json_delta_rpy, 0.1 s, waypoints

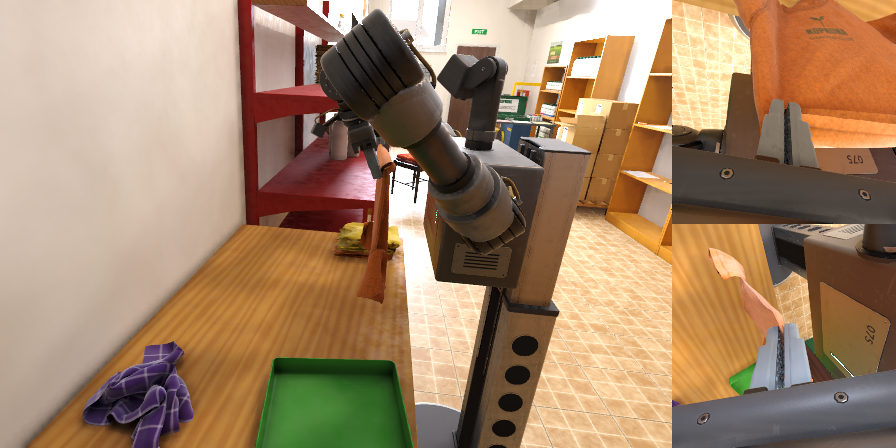R 282 -164 1230, -36 20 -91, -93 -4 36, 4. L 282 124 1212, -36 -20 -91, 7 -98 19, 3. Base. Camera 270 978 1414, 10 -93 -36, -99 -12 4

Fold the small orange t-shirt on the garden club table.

{"right": {"position": {"x": -2.1, "y": -0.5, "z": -28.2}, "rotation": {"roll": 0.1, "pitch": -2.7, "yaw": -0.2}, "grip": 0.00}, "left": {"position": {"x": -2.3, "y": -0.5, "z": -39.2}, "rotation": {"roll": -0.2, "pitch": -2.8, "yaw": 0.3}, "grip": 0.00}}
